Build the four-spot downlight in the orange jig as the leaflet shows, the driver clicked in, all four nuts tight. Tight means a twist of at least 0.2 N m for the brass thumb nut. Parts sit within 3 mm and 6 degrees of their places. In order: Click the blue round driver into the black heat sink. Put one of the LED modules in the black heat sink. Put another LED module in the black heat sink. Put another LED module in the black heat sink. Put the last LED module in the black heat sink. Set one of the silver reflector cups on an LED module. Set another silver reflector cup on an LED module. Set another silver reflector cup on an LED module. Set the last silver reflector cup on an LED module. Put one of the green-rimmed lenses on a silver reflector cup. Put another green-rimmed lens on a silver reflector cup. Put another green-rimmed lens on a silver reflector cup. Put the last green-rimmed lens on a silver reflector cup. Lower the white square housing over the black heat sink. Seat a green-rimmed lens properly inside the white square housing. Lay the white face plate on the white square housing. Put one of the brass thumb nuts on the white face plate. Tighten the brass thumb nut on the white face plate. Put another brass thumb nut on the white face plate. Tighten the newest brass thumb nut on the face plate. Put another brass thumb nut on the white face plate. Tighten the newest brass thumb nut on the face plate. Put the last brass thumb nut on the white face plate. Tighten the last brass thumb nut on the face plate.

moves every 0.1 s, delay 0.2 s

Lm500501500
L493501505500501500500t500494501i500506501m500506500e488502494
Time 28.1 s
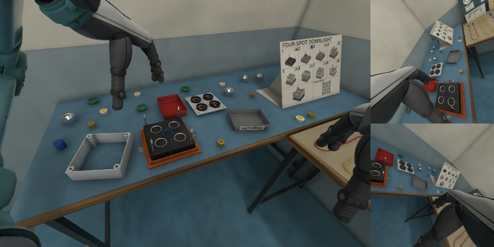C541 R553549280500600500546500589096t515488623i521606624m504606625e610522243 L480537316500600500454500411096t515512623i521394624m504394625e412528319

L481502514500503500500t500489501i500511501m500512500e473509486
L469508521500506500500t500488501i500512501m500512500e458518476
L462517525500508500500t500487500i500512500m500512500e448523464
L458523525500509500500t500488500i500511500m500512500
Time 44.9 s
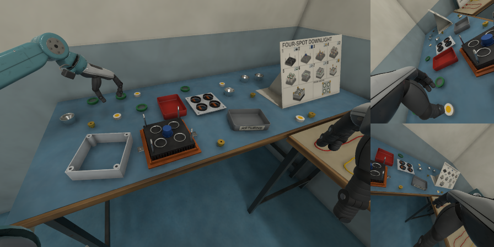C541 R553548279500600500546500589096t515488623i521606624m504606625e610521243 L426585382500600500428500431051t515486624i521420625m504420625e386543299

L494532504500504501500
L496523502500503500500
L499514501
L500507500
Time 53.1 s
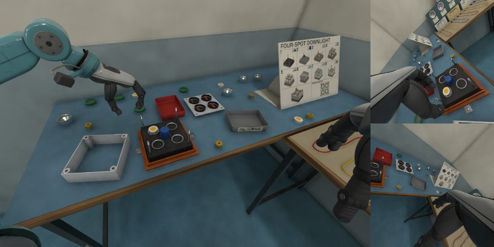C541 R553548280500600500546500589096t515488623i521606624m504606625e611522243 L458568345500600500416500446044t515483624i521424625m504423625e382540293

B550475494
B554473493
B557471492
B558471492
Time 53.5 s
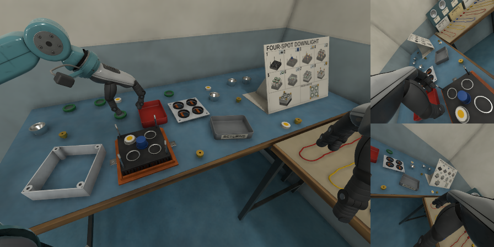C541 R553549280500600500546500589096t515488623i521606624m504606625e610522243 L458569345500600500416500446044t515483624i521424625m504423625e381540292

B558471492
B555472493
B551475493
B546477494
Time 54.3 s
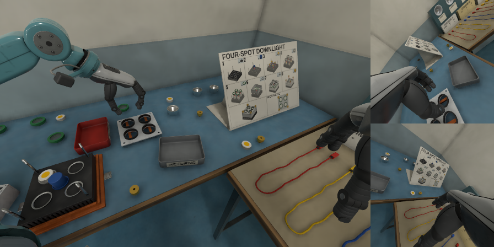C541 R553549279500600500546500589096t515488623i521606624m504606625e610522243 L458569345500600500416500446044t515483624i521424625m504423625e381540292

hold
hold
hold
hold
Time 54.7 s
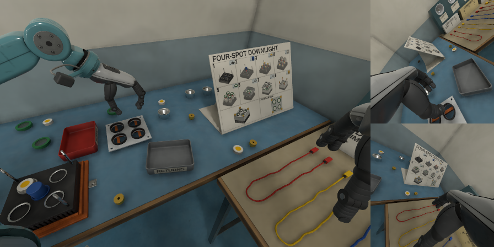C541 R553549279500600500546500589096t515488623i521606624m504606625e610522243 L458569345500600500416500446044t515483624i521424625m504423625e381540292

hold
hold
L486497504500497500500t500502500i500498500m500499500
L471496509500493500500t500505500i500495500m500496500
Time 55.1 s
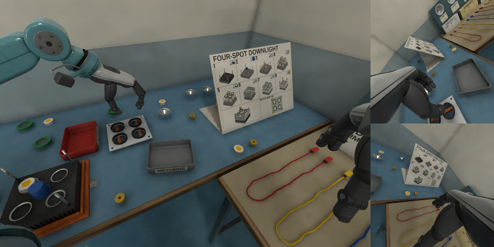C541 R553549280500600500546500589096t515488623i521606624m504606625e610522243 L458569345500600500416500446044t515483624i521424625m504423625e381540292

L457500512500489500500
L450505513500487500500
L447510514500486500500
L447512514500486500500
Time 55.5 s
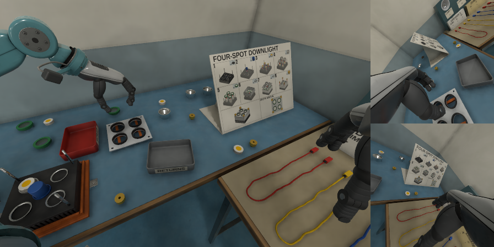C541 R553549280500600500546500589096t515488623i521606624m504606625e610522243 L448568348500600500421500439051t515487624i521420625m504420625e378539286

L448513513500487500500e493499479
L449513513500486500500e494502481
L450514514500486501500
L451515515500486501500
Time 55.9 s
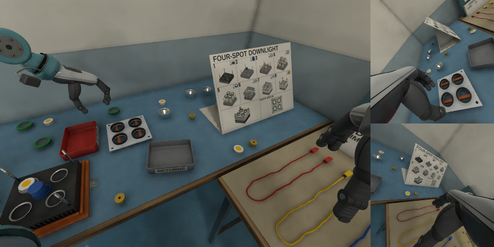C541 R553549280500600500546500589096t515488623i521606624m504606625e610522243 L425572353501600500435500424053t515488624i521419625m504419625e374538275

L450516516500486501500
L449516516501486500500
L449517516501486500500
L450518516500486501500
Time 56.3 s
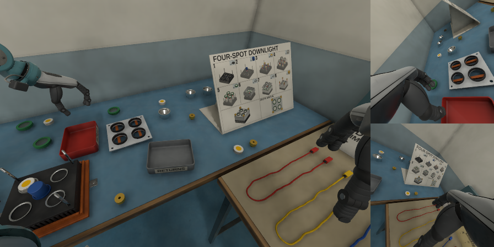C541 R553549279500600500546500589096t515488623i521606624m504606625e610522243 L404579360501600499452500412053t515488624i521419625m504419625e373537271

L450519515500486501500
L450519515500486500500
L451519515501486501500
L453519515501486501500
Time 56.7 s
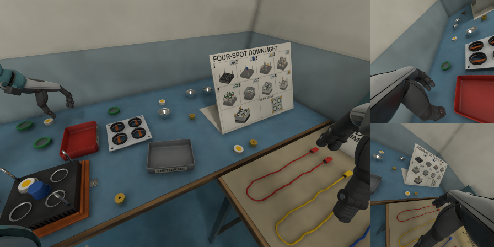C541 R553549279500600500546500589096t515488623i521606624m504606625e610522243 L383586366501600500470500404053t515488624i521419625m504419625e373538272

L456518515500487501500
L461517514500488500500
L472516510500491500500
L482515507501494501500
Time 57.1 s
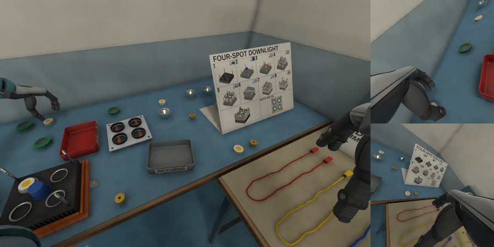C541 R553549279500600500546500589096t515488623i521606624m504606625e610522243 L360595373501600500492500400053t515488624i521419625m504419625e376540282

L491511503
L497508501
hold
hold
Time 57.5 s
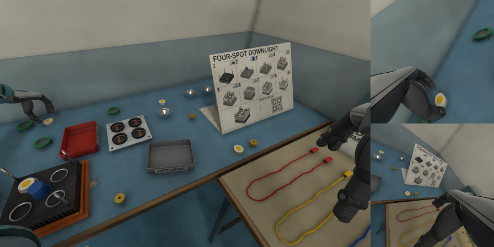C541 R553549279500600500546500589096t515488623i521606624m504606625e610522243 L353600375500600501500501400053t515488624i521419625m504419625e378542285

hold
hold
L500505500
L500509501499500500500
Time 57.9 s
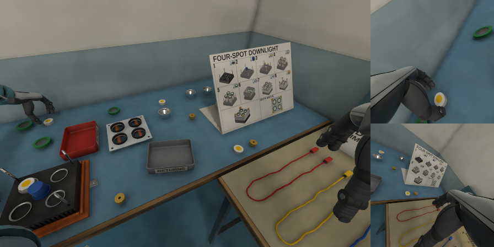C541 R553549280500600500546500589096t515488623i521606624m504606625e610522243 L353601375500600501499501400053t515488624i521419625m504419625e378542285

L500512501
L500512500t500496500i500503500m500502500
L499509499t500490500i500509500m500508500
L500505500t500487500i500512500m500512500
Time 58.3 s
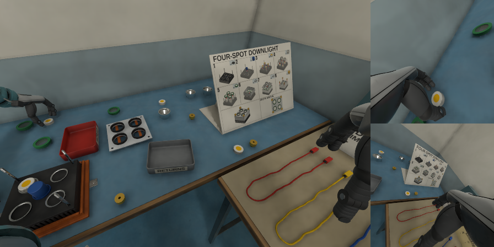C541 R553549279500600500546500589096t515488623i521606624m504606625e610522243 L353605375500600500499500400053t515488624i521419625m504419625e378542287

L500503500t500489500i500511500m500512500
Lt500499500i499500500m499500500
L500501500t500496499i500502500m500500499
Lt501491498i500505499m500501499
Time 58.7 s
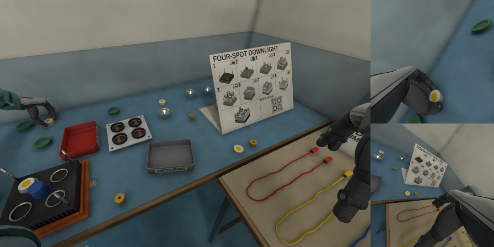C541 R553549279500600500546500589096t515488623i521606624m504606625e610522243 L353607375500600500499500400029t515475624i521431625m504431625e378543287

Lt501489498i500507499m500504499
Lt500493499m500503500
Lt500495499i500504499
L501494496500502500500
L504484489500505500500
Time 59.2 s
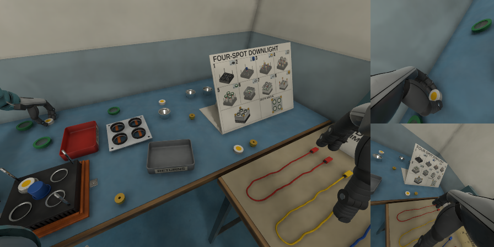C541 R553549280500600500546500589096t515488623i521606624m504606625e610522243 L353607375500600500499500400027t515473624i521432625m504430625e379543288

L507476479500510500500t500494499i499505500m500503500
L510473469500514500500e486495465
L513474463500517499500e487496462
L515477461500519499500t501491498i500505498m500503499
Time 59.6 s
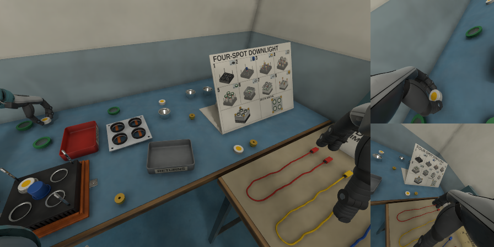C541 R553549280500600500546500589096t515488623i521606624m504606625e610522243 L355600369500600500489500401027t515474624i521432625m504431625e374540277

L517479461500519499500t501490498i500506498
L519479462500519499500
L522480462499519499500t501489498i500507499m500504499
L524482462499519500500
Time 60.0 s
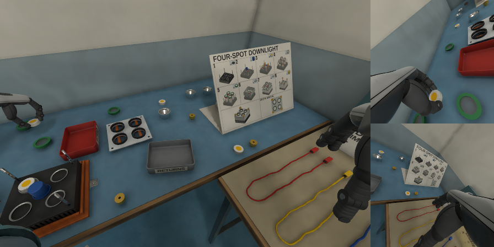C541 R553549280500600500546500589096t515488623i521606624m504606625e610522243 L361591355500600501467501406027t515474624i521432625m504431625e371539265

L526484462499519499500
L527485463499519499500
L529486465499519499500
L531488466499519499500
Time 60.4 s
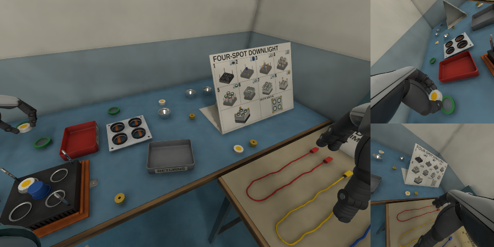C541 R553549280500600500546500589096t515488623i521606624m504606625e610522243 L372583337500600500440500420026t515473624i522433626m504431625e371537249

L533490467500519499500
L534491469500519499500
L536493470499519499500
L538497472499519499500
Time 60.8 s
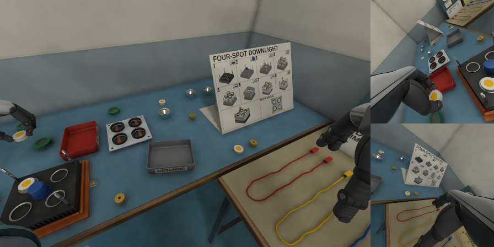C541 R553549280500600500546500589096t515488623i521606624m504606625e610522243 L385578323500600501421500439026t515473624i522433626m504431625e372538240

L539502473499519499500
L539509475499519499500
L535517479499518499500
L529525486500517499500e499511503
